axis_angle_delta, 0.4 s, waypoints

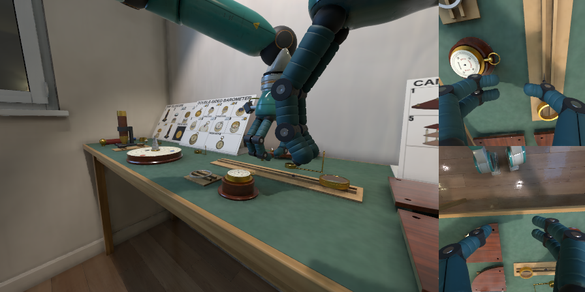R 319 26 133, 0 0 -100, 15 99 0, 63, tips 0 -41 145, 12 39 146, -12 39 147. L 536 153 65, -1 1 -100, 94 -35 -1, 33, tips 0 25 129, 12 -25 130, -12 -25 130. Base. Camera 169 51 155, 82 54 -17, 55 -83 0

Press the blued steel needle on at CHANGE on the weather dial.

right position: 0.0 0.0 0.0; gripper: 6.3; thumb: 0.0 -0.1 0.0; index: 0.0 0.1 0.0; middle: 0.0 0.0 0.0
left position: 5.4 -3.7 -2.9; rotation: -0.03 -0.07 1.00 10.3; gripper: 3.2; thumb: 0.0 0.0 0.0; index: 0.0 0.1 0.0; middle: 0.0 0.1 0.0
base: -0.1 0.0 0.0
